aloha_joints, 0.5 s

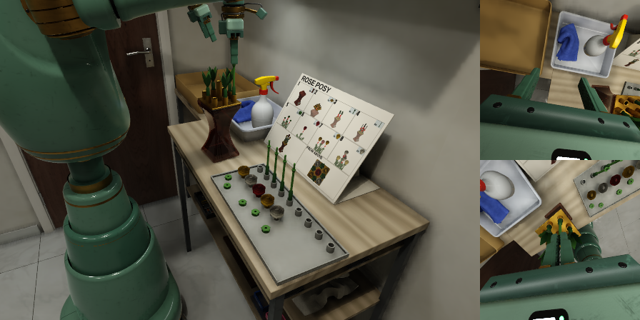R joints 101 17 -99 83 131 -104 123, 490 -61 1149, 0 -3 -100, -43 -90 3, 4. L joints 84 48 -75 94 101 -98 69, 566 262 1161, 38 -4 -93, -12 -99 0, 70. Torso joints 458. Base. Camera -7 -906 1393, 45 72 -53, 85 -52 1
[1.464, 0.830, -1.302, 1.644, 1.760, -1.714, 1.196, 0.64, 1.770, 0.289, -1.732, 1.442, 2.288, -1.815, 2.151, 0.04, 0.458, 0.000, 0.000, 0.000]

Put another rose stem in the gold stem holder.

[1.464, 0.831, -1.302, 1.645, 1.760, -1.714, 1.196, 0.64, 1.785, 0.287, -1.730, 1.437, 2.308, -1.828, 2.153, 0.15, 0.458, 0.000, 0.000, 0.000]
